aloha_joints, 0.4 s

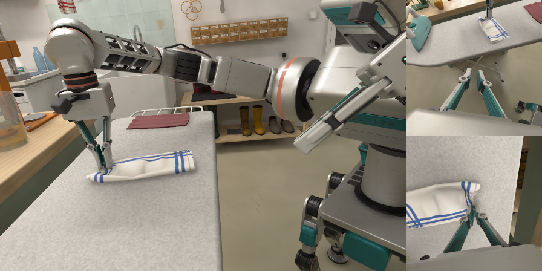R joints -24 139 82 56 -129 134 -88, 778 -448 898, 0 -1 -100, 80 -60 0, 6. L joints 155 27 -74 119 -119 85 4, 601 -40 992, 49 -54 -69, -86 -41 -29, 17. Torso joints 47. Camera 958 119 1176, -61 -69 -40, -72 69 -10
[2.712, 0.474, -1.297, 2.076, -2.076, 1.478, 0.075, 0.12, -0.426, 2.435, 1.424, 0.971, -2.257, 2.343, -1.529, 0.04, 0.047]

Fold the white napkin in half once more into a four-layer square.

[2.712, 0.474, -1.297, 2.076, -2.076, 1.478, 0.075, 0.12, -0.430, 2.420, 1.430, 1.005, -2.254, 2.339, -1.506, 0.00, 0.047]
